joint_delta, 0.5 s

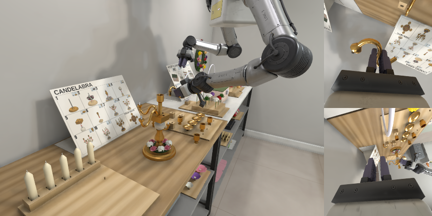R joints -38 23 12 140 52 -79 -49, 222 -255 301, 28 50 -82, -86 50 0, 15. L joints -16 47 -47 118 -15 -10 51, 265 133 217, 58 -68 -45, 65 72 -24, 10. Torso joints 634. Base. Camera 333 1071 473, 1 -94 -34, -100 -2 2

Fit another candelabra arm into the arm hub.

R500500499500499500500500 L336413730450510688536490 B500500500
